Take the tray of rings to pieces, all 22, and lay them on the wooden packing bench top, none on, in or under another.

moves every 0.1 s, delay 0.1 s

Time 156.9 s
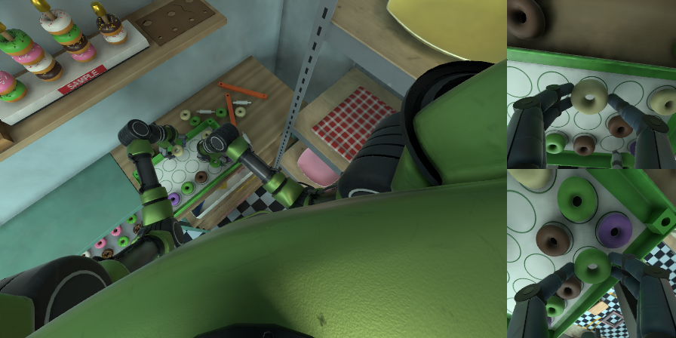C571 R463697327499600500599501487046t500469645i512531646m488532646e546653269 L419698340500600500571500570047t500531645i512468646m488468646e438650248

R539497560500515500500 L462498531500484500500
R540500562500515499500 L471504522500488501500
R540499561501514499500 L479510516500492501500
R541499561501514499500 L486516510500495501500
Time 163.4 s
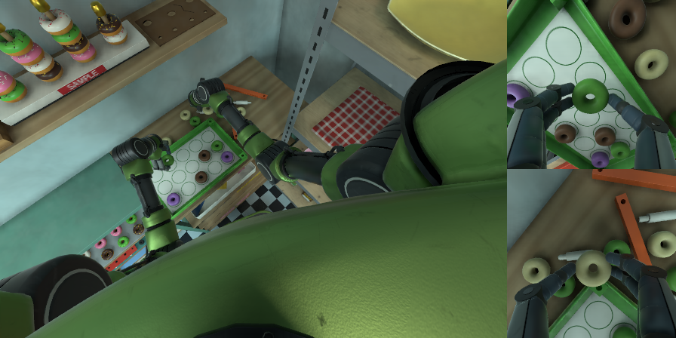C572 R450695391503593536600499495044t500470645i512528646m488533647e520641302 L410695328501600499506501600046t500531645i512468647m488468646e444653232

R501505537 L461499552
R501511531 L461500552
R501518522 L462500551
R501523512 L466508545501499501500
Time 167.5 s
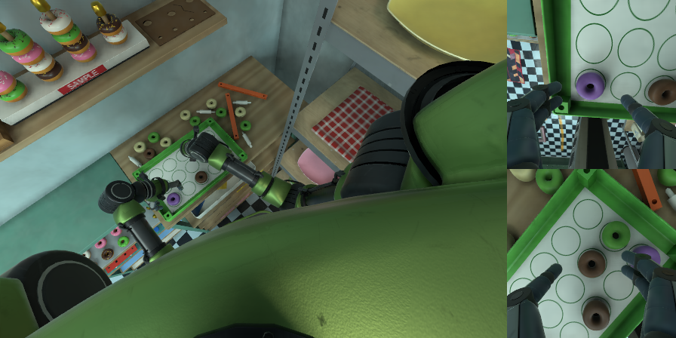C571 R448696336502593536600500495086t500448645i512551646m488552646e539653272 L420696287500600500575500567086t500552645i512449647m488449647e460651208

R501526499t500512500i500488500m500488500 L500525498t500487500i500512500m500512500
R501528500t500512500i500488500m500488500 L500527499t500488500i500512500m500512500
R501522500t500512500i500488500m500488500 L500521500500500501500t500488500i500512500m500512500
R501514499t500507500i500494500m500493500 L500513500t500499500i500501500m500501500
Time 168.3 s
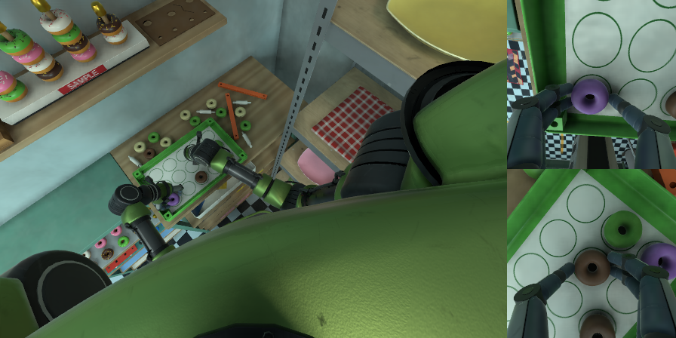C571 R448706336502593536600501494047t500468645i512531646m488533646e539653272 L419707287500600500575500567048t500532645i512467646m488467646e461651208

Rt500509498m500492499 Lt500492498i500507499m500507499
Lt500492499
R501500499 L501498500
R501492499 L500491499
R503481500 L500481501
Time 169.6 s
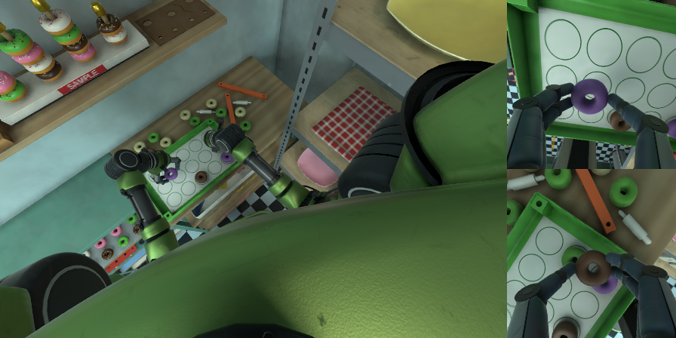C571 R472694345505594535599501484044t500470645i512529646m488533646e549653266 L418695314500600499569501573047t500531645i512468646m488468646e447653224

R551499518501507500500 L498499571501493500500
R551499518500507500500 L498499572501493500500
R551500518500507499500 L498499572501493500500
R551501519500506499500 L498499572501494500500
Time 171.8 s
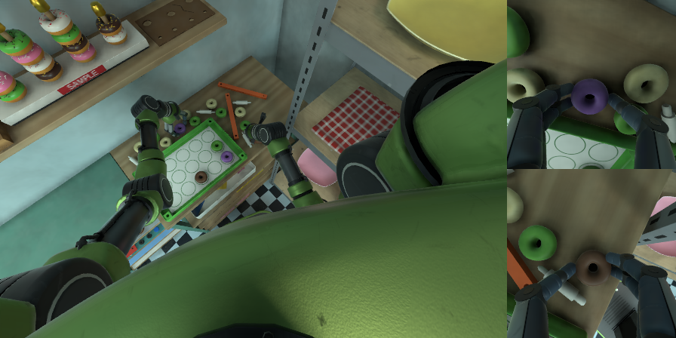C572 R508707359511593534595501469044t500470645i512529646m488533646e554653255 L416708372500600500554500584047t500531645i512468646m488468646e431637275

R500498499t500501500i500499500m500499500 L500498499t500501500i500501500m500501500
R500497499t500498500i500502500m500501500 L500497499t500501500i500498500m500499500
R500494499t500497500i500503500m500503500 L500494498t500503500i500497500m500497500
R500485499t500496500i500504500m500504500 L501480496501502501500t500503500i500496500m500496500
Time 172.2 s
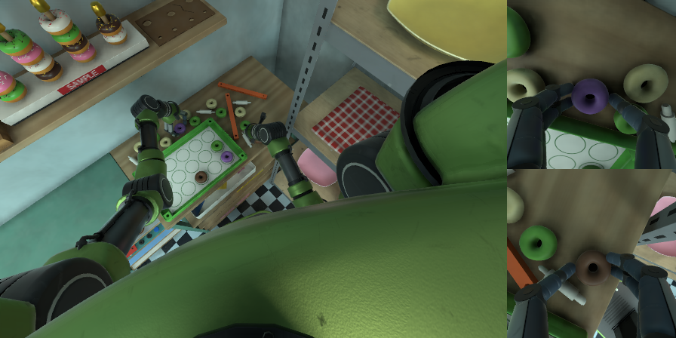C572 R508706359511593534595501469047t500468645i512530646m488534647e554653255 L416708371500600500554500584050t500533645i512466646m488467647e431637275

R498475498500499500500t500492500i500509500m500508500 L504467491502505501500t500509500i500492500m500492500
R490470497500497500500t500484500i500517500m500515500 L512466475504511503500t500516500i500485500m500485500
R480472494500493500500t500484500i500518500m500514500 L521474457506516504500t500515500i500486500m500486500
R467480491500489500500t500488500i500513500m500509500 L528486443508520505500m500490500
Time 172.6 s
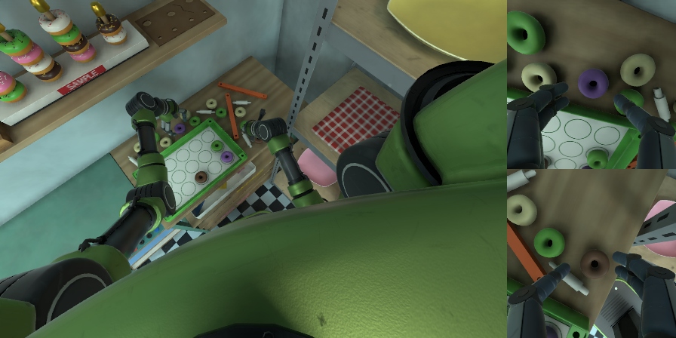C572 R506699358510593534596501471070t500457645i512542646m488545647e554653255 L418699367498600503560499580072t500545646i512456647m488456647e433640271

R457489488500486500500 L531493436508521505500
R450496487500484500500 L532497434508521505500t500502500
R447499487500483500500 L532499434508522506500
R446500487500482500500 L532499434508522506500
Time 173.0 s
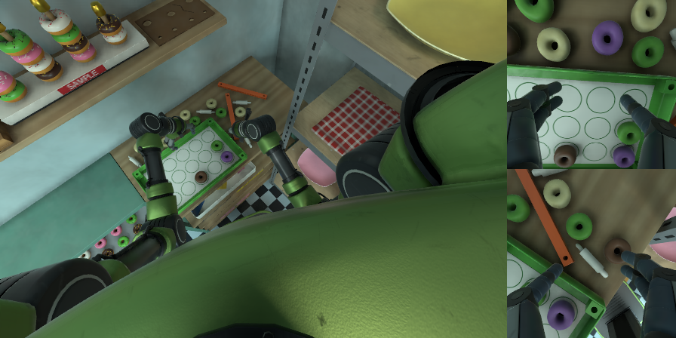C571 R492696355505593536599500486085t500448645i512551646m488551647e553653259 L427696348494599514577496563085t500552646i512449647m488450647e440650249

R446500487500482500500 L533500434508522506500
R447500486500482500500 L533499434508522505500
R448500486500483501500 L532499435508522505500
R452499487499484501500 L529499439508522505500
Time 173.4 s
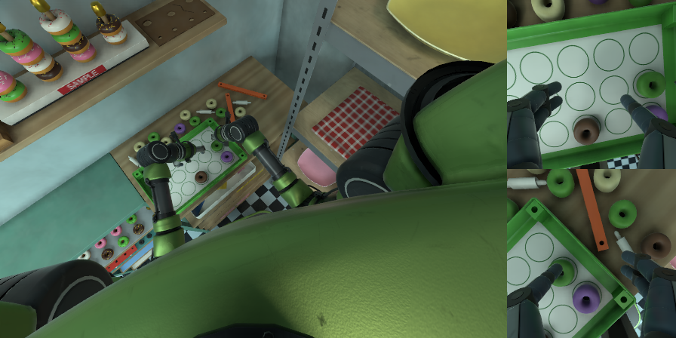C571 R474696351498593536600499506085t500448645i512551646m488551647e550653266 L438696327491596525591497542085t500552646i512449646m488450647e447653225

R460499490499487501500 L525499447508520505500
R474499493500491500500 L517500464506514503500
L509499481503508502500
R496500498
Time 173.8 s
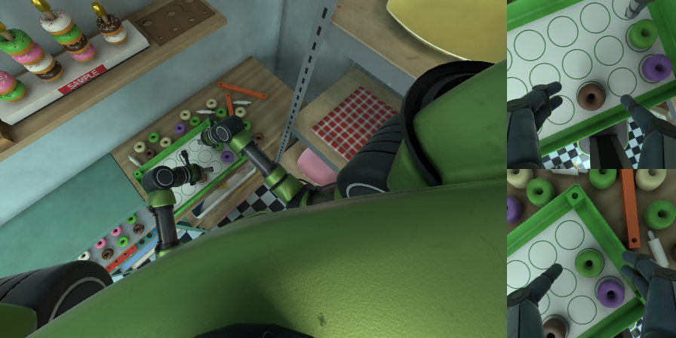C571 R462696348493593535598500520085t500448645i512551646m488551647e544653272 L446696311493593535598500522085t500552646i512449646m488450647e452651205

hold
L501500500
hold
R501505499t500509500i500491500m500492500 L501507499t500492500i500509500m500508500
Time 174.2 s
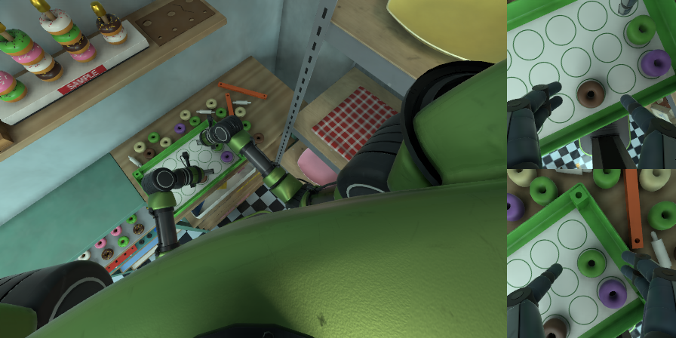C571 R461696348493593535598500521085t500448645i512551646m488551647e544653271 L446696310493593535598500520085t500552646i512449646m488450647e452651203

R501517500499501501500t500512500i500487500m500488500 L501518499t500488500i500512500m500512500
R500526500t500512500i500487500m500488500 L501527500t500488500i500512500m500512500
R500528500t500512500i500488500m500488500 L501529500t500488500i500512500m500512500
R500522500t500512500i500488500m500488500 L501523500t500488500i500512500m500512500
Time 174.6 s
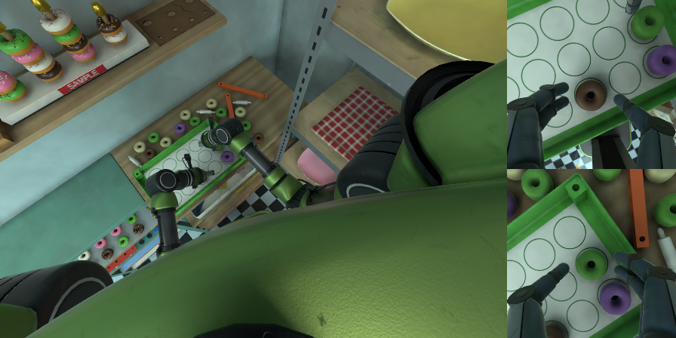C571 R461701348493594535598500520062t500460645i512539646m488540647e544653272 L446702311493593535598500520063t500541646i512461647m488461647e452651203

R501513499t500501500i500499500m500499500 L501514499t500499500i500501500m500501500
R501506499t500505499i500496499m500496499 L501507499500500499500t500495499i500504499m500504499
Rt500506499i500496499m500496499 Lt500499500i500501500m500501500
Rm500495499 Lt500495499i500504500m500503500
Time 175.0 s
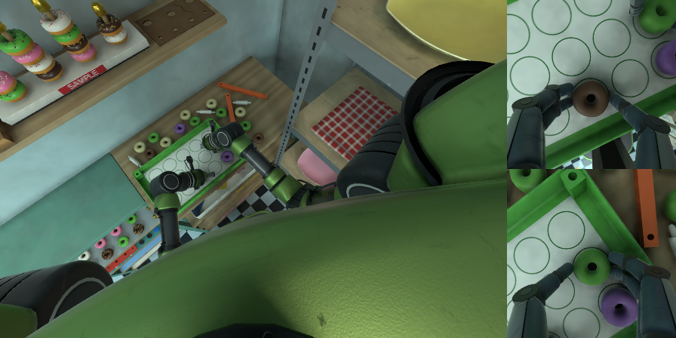C571 R461706348492593535598500520049t500466645i512532646m488533646e544653272 L446706311493593535598500520050t500534645i512467646m488467646e452651204

Rt500508499i500494500m500493500 Lt500493499i500505500m500506500
Rm500492499 Lt500491498i500506499m500508500
Rt500508498i500494499
R500500499m500491499 L501501498i500506499
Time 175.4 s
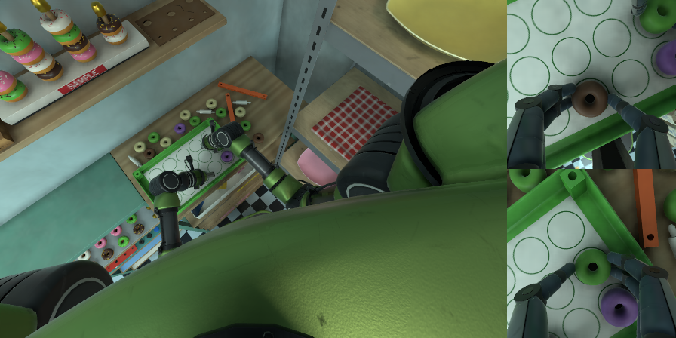C571 R461706348493593535598500520046t500468645i512530646m488533646e544653272 L446706311493593535598500520046t500531645i512470646m488467646e452651204

R500491499i500494499 L501493499
R502481501 L500482501500499500500
R509469507500503500500 L495470509500498500500m500510499
R519465515500506500500 L488464518500495500500
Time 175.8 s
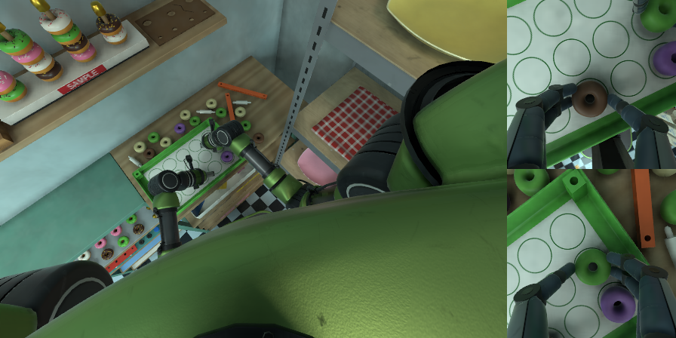C571 R461702348493594535598500520045t500469645i512530646m488533646e544653271 L446703311493594535598500521045t500531645i512471646m488467647e452651203

R532472526500511500500 L478472532500490500500
R542484536500515500500 L470484544500484500500
R545494539500516500500 L465494554500480500500
R543498538500515500500 L462498558500479500500
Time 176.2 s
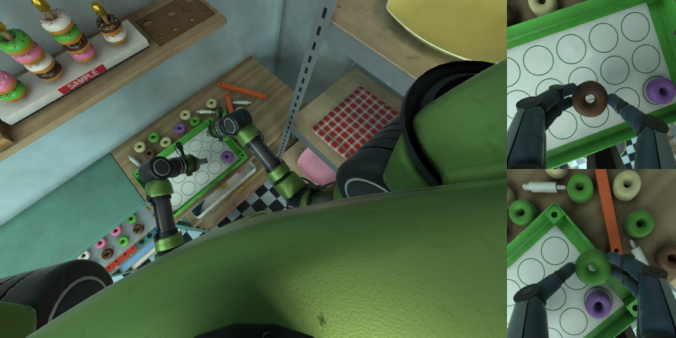C571 R472694357497594535600501508045t500468645i512529646m488533646e544653272 L439695322489594533595500532044t500531645i512471646m488467647e450653213

R540499535500514500500 L461499559501479500500
R539499533501513500500 L460499559501480500500
R539500532501513499500 L460499559501480500500
R539500531501513499500 L460498560501479501500
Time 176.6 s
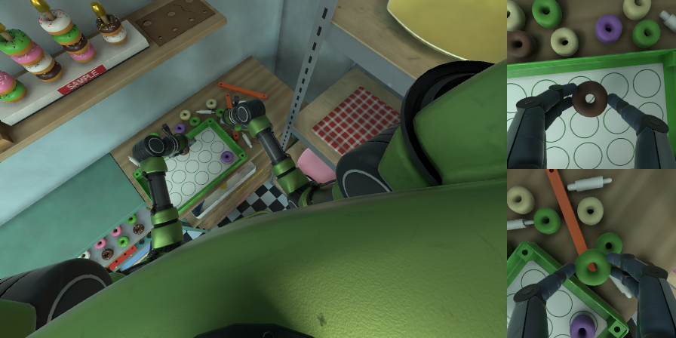C572 R485694369502594535600501492045t500468645i512529646m488533646e545653274 L425695341482594530584500554044t500531645i512471646m488467647e446653230

R538500532500514499500 L460499560501479501500
R537501532500513500500 L460499560501479501500
R534506529500512500500 L461499559500479500500
R529514524501510500500 L463502556500480500500
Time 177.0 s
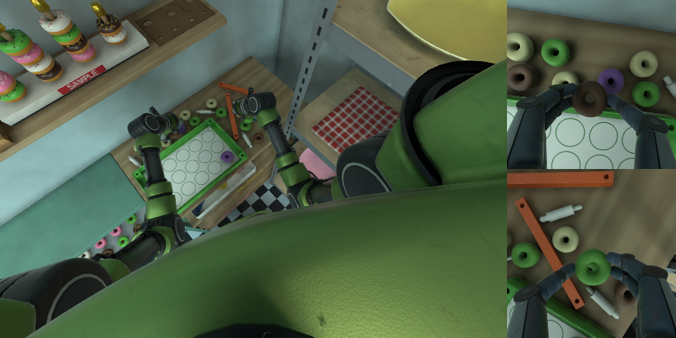C572 R498695380507594534597501477045t500468645i512529646m488533646e544653277 L412695361475594524569500572044t500531645i512471646m488467647e440650250

R520522516501507499500 L469513546501484501500
R511528508 L477526534501489501500
R505527502 L487533519501494501500
R502522499 L494532508
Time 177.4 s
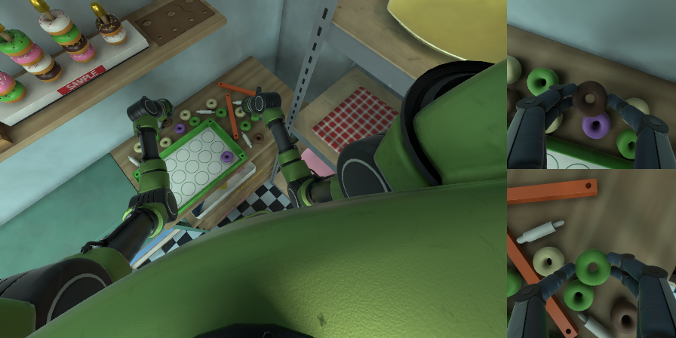C572 R504702385511594534595500469045t500469645i512529646m488533646e544652279 L401700376471594519555500583044t500531645i512471646m488467647e434642266

R501513499 L499522500
hold
R500501499
hold
